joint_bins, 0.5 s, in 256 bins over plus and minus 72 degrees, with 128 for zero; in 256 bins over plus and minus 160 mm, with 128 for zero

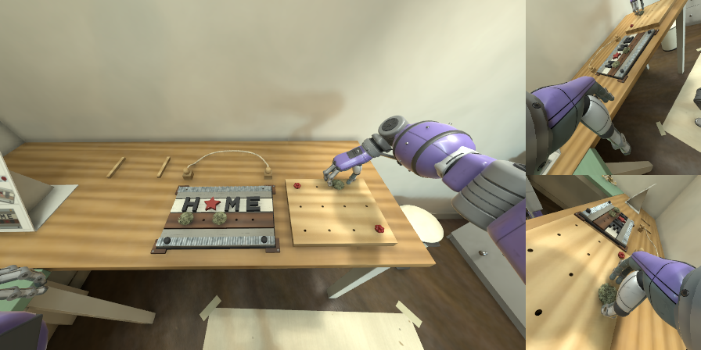R joints 93 38 -75 41 116 -79 -96, 575 -273 28, 0 0 -100, -1 100 0, 54, tips 15 12 124, 24 81 125, 6 81 125, -10 40 66. L joints -32 33 72 122 96 -83 -52, 191 458 108, 0 0 -100, -86 50 0, 93, tips 15 8 124, 21 -98 127, 4 -102 125, -12 -103 122. Torso joints 441. Base. Head 0 47. Camera 162 0 501, 68 0 -73, 0 -100 0

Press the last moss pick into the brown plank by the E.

127 125 127 122 129 128 124 143 128 128 128 128 128 128 128 128 128 128 128 128 128 128 128 128 128 128 128 248 128 128 128 128 128 128 128 128 128 128 128 128 128 128 128 128 128 128
